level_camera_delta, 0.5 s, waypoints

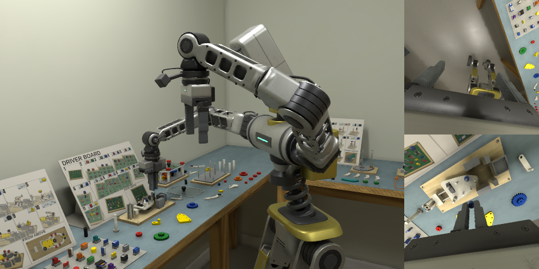R -219 512 1511, 0 100 -1, 70 1 71, 12. L -18 167 888, 0 100 0, -28 0 96, 110. Base. Camera 629, 0 19 98, 100 2 0

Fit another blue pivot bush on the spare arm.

R491526516501484500488 L500500500 B500500500
